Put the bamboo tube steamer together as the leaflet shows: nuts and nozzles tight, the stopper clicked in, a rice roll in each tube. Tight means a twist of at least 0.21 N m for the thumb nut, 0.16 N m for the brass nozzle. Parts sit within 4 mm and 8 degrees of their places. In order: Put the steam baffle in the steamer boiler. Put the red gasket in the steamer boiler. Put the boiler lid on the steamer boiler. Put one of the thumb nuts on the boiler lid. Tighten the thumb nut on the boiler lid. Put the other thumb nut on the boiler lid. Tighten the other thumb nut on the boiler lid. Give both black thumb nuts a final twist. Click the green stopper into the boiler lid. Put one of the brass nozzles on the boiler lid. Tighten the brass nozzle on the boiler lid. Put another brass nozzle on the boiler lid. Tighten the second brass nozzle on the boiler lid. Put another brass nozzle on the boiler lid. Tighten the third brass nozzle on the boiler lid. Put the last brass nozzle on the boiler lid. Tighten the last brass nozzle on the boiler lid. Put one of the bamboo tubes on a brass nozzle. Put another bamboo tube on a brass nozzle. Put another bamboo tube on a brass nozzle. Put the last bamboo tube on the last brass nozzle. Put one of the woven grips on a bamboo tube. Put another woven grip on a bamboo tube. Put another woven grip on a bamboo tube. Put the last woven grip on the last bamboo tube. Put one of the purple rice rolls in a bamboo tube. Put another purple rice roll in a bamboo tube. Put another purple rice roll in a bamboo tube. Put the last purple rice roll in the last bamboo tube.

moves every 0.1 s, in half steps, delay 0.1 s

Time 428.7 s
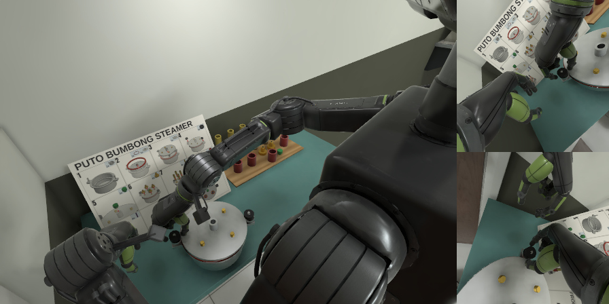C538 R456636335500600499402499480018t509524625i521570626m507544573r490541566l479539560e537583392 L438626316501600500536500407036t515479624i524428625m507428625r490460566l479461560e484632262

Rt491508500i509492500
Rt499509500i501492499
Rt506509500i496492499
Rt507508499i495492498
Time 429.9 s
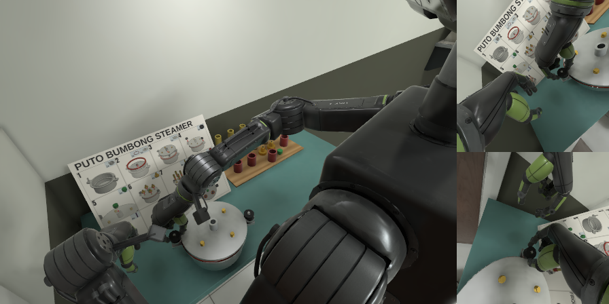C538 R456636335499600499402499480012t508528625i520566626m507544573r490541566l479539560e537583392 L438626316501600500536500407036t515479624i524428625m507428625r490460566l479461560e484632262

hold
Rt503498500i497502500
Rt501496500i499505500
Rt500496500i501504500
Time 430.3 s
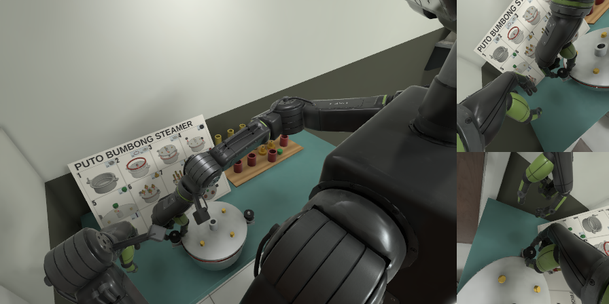C538 R456636335499600499402499480015t514526625i515568626m507544573r490541566l479539560e537583392 L438626316501600500536500407036t515479624i524428625m507428625r490460566l479461560e484632262

Rt494498500i507502500
Rt487502500i512497500
Rt484507500i515493500
Rt488509500i511492500
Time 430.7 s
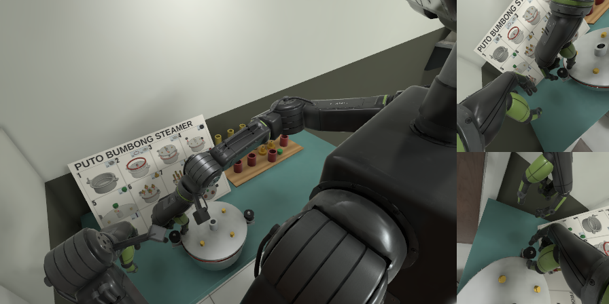C538 R456636335500600499402499480017t505524625i524569626m507544573r490541566l479539560e537583392 L438626316501600500536500407036t515479624i524428625m507428625r490460566l479461560e484632262

Rt496509500i504492500
Rt504509500i498492499
Rt507509499i495492498
Rt507505500
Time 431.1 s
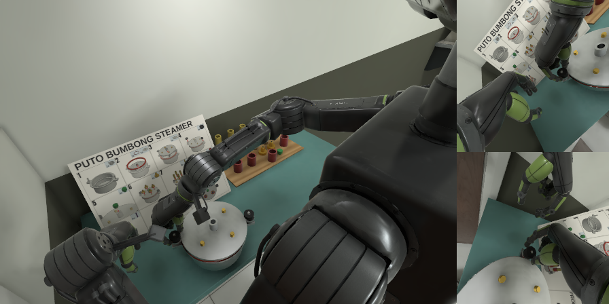C538 R456636335500600499402499480003t499534625i530560626m507544573r490541566l479539560e537583392 L438626316501600500536500407036t515479624i524428625m507428625r490460566l479461560e484632262

Rt507504500i496496499
Rt507503500i495497499
Rt509502500i494498499
Rt510503499i493498498
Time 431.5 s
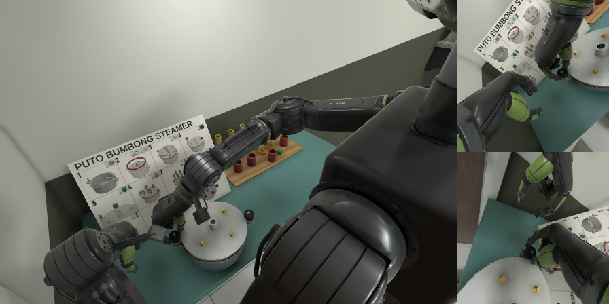C538 R456636335500600499402499480005t501532625i527561626m507544573r490541566l479539560e537583392 L438626316501600500536500407036t515479624i524428625m507428625r490460566l479461560e484632262

Rt511503499i493497498
Rt511504498i493496498
Rt511506498i494495498
Rt509507498
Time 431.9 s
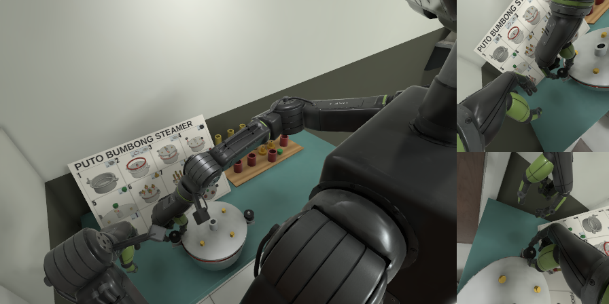C538 R456636335500600499402499480012t509528625i519566626m507544573r490541566l479539560e537583392 L438626316501600500536500407036t515479624i524428625m507428625r490460566l479461560e484632262

Rt505500500i497501500
Rt503497500i499504500
Rt501496500i499505500
Rt496497500i504503500
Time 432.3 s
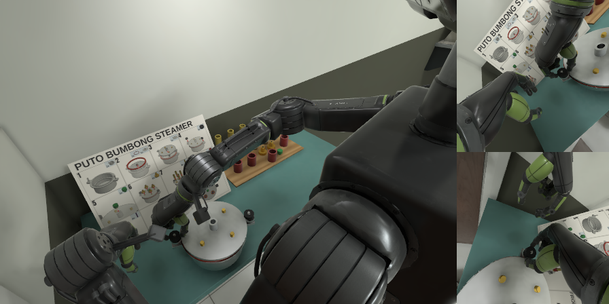C538 R456636335499600499402499480016t515525625i515569626m507544573r490541566l479539560e537583392 L438626316501600500536500407036t515479624i524428625m507428625r490460566l479461560e484632262

Rt489500500i510499500
Rt484505500i515494500
Rt486508500i514492500
Rt493509500i507492500
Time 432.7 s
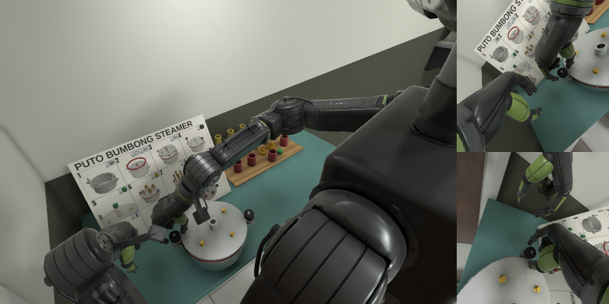C538 R456636335500600499402499480015t502526625i528568626m507544573r490541566l479539560e537583392 L438626316501600500536500407036t515479624i524428625m507428625r490460566l479461560e484632262

Rt501509499i500492499
Rt506509500i495492499
Rt507506500i495494499
Rt507505500
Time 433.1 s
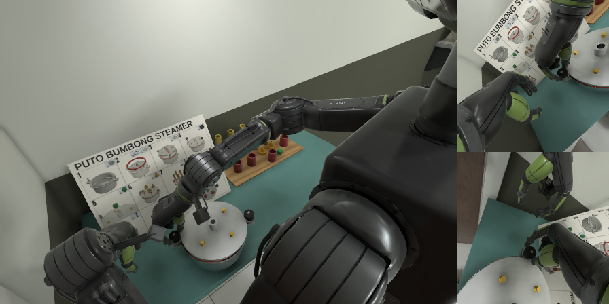C538 R456636335500600499402499480003t499533625i530560626m507544573r490541566l479539560e537583392 L438626316501600500536500407036t515479624i524428625m507428625r490460566l479461560e484632262

Rt507504500i496496499
Rt509503499i495497498
Rt510503499i494498498
Rt511503499i493497498
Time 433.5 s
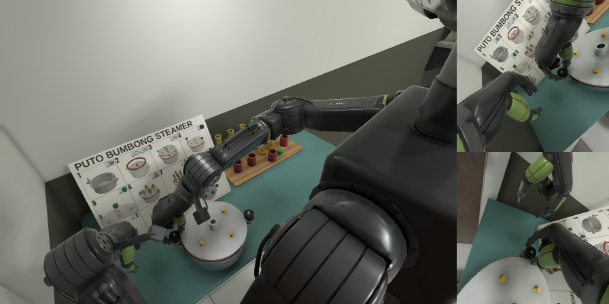C538 R456636335500600499402499480007t502531625i527562626m507544573r490541566l479539560e537583392 L438626316501600500536500407036t515479624i524428625m507428625r490460566l479461560e484632262

Rt511505499i492497499
Rt511506499i493495499
R504498500t509507498i494494498
Rt505500499i496500499
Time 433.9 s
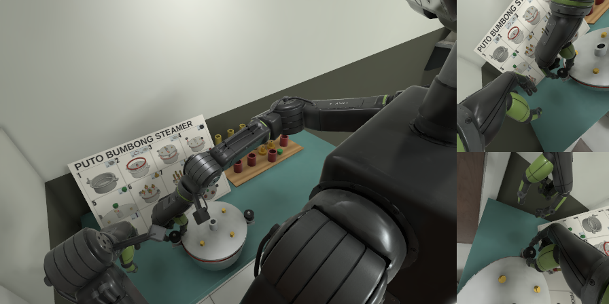C538 R456636335499600499402499480013t511527625i518566626m507544573r490541566l479539560e537583392 L438626316501600500536500407036t515479624i524428625m507428625r490460566l479461560e484632262

Rt503498499i498502499
Rt501495500i499505500
Rt499497500i502504500
Rt492499500i508501500
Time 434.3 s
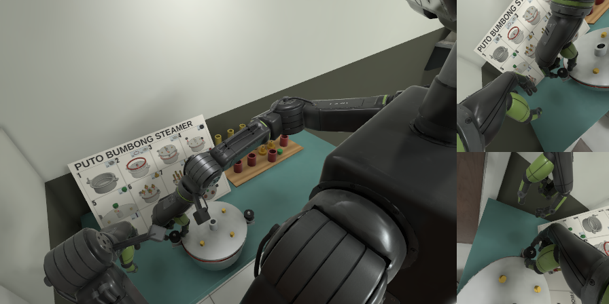C538 R456636335499600499402499480018t514524624i515570626m507544573r490541566l479539560e537583392 L438626316501600500536500407036t515479624i524428625m507428625r490460566l479461560e484632262

Rt486504500i514496500
Rt484507500i515493500
Rt490509500i510492500
Rt498509500i502492500
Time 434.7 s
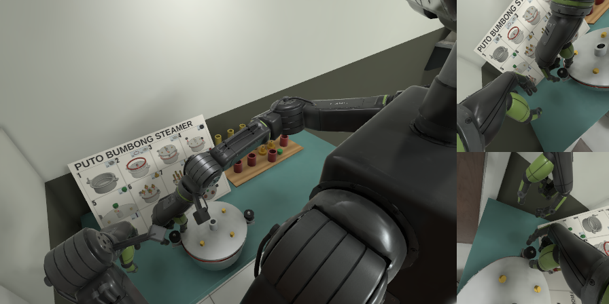C538 R456636335500600499402499480013t499527625i530566626m507544573r490541566l479539560e537583392 L438626316501600500536500407036t515479624i524428625m507428625r490460566l479461560e484632262

Rt504509500i496492499
Rt507508499i495492498
Rt507505500i496495499
Rt507503500i496496499
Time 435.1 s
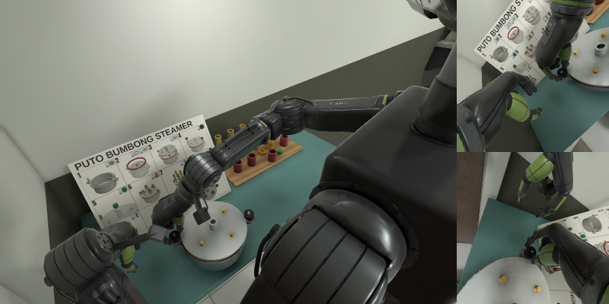C538 R456636335500600499402499480003t499534625i529560626m507544573r490541566l479539560e537583392 L438626316501600500536500407036t515479624i524428625m507428625r490460566l479461560e484632262

Rt508503500i496497499
Rt509502499i494497498
Rt510503499i493497498
Rt511503499i493497498
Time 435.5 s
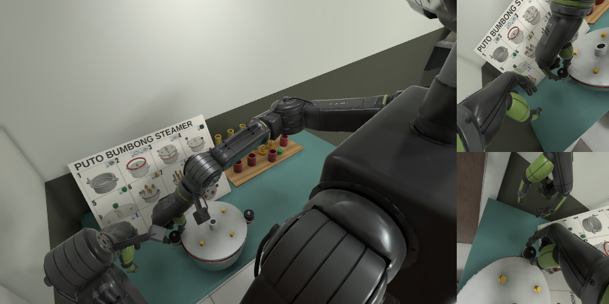C538 R456637335499600499402499480007t503531625i525563626m507544573r490541566l479539560e537583392 L438626316501600500536500407036t515479624i524428625m507428625r490460566l479461560e484632262

Rt511504499i493496499
Rt510506498i494495498
Rt509507498
Rt504499500i497501500
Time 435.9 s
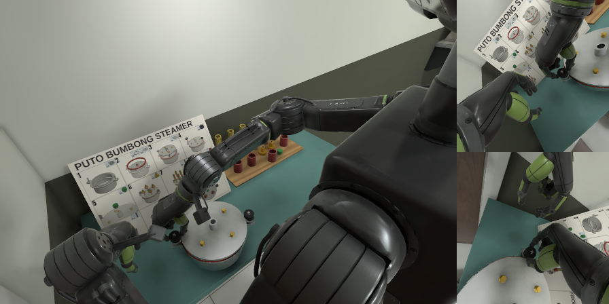C538 R456637335499600499402499480013t512528625i516567626m507544573r490541566l479539560e537583392 L438626316501600500536500407036t515479624i524428625m507428625r490460566l479461560e484632262

Rt502496500i499504500
Rt500495500i500504500
Rt495497500i505502500
Rt488501500i511499500
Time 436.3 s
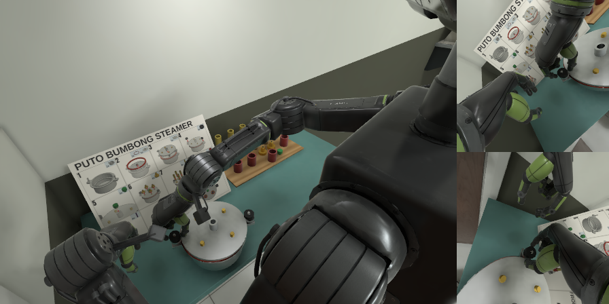C538 R456636335499600499402499480019t514524625i515570626m507544573r490541566l479539560e537583392 L438626316501600500536500407036t515479624i524428625m507428625r490460566l479461560e484632262

R502498500t484506500i515494500
Rt487508500i513493500
Rt495509500i506492500
Rt503509500i499492499
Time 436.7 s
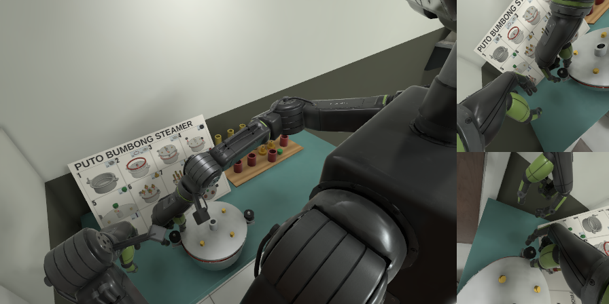C538 R456636335500600499402499480011t497528625i532565626m507544573r490541566l479539560e537583392 L438626316501600500536500407036t515479624i524428625m507428625r490460566l479461560e484632262

Rt507510499i495491498
Rt507506500i495494499
Ri496496499
Rt507504500i495496499
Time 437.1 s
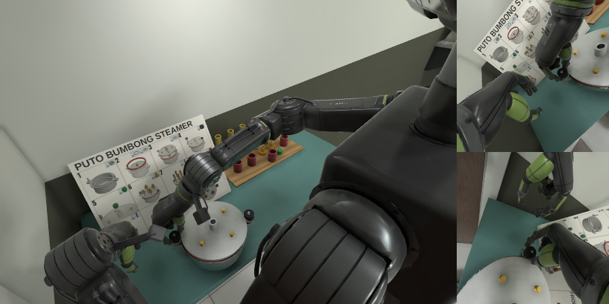C538 R456637335500600499402499480004t499533625i529560626m507544573r490541566l479539560e537583392 L438626316501600500536500407036t515479624i524428625m507428625r490460566l479461560e484632262

Rt509503499i495497498
Rt510503499i493497498
Rt511504499i493497498
Rt511505498i493496498
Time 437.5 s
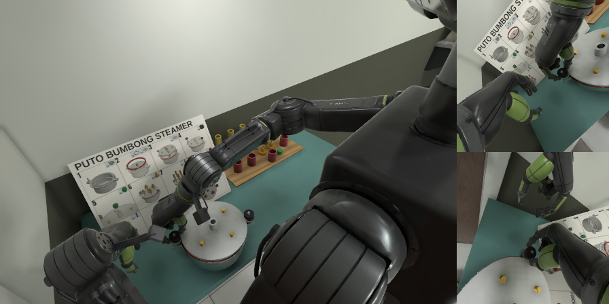C538 R456637335500600499402499480010t504529625i524564626m507544573r490541566l479539560e537583392 L438626316501600500536500407036t515479624i524428625m507428625r490460566l479461560e484632262

Rt511506498i494495498
Ri495494498
Rt504500500i496501500
Rt502497500i498503500
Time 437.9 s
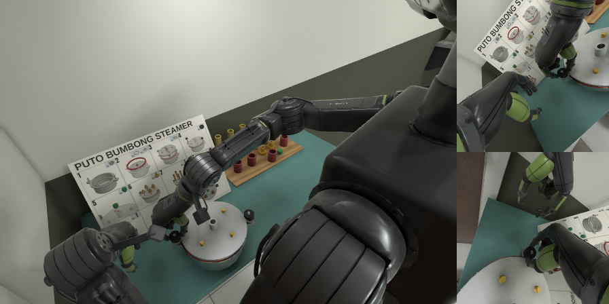C538 R456637335499600499402499480013t513527625i516566626m507544573r490541566l479539560e537583392 L438626316501600500536500407036t515479624i524428625m507428625r490460566l479461560e484632262

Rt501496500i499505500
Rt498497500i503503500
Rt491500500i509500500
Rt485504500i514496500
